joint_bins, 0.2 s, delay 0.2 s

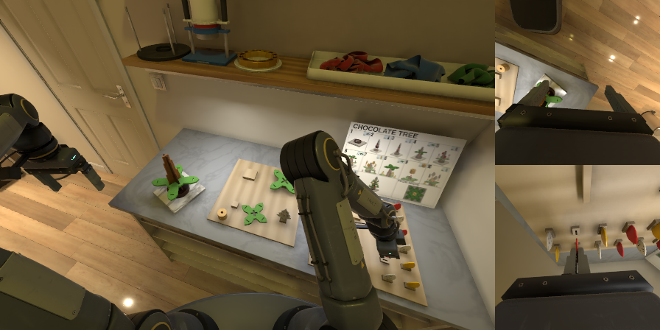R joints -29 59 -83 124 27 19 57, 280 -479 938, -19 -54 -82, 94 -35 0, 2. L joints 4 11 -25 78 -13 82 -27, 400 462 1164, 0 0 -100, 0 100 0, 110. Torso joints 569. Base. Camera 54 -2 1585, 70 -2 -71, -3 -100 0

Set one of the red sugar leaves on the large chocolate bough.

104 131 112 124 121 150 131 11 128 128 128 128 128 128 128 255 128 128 128 128
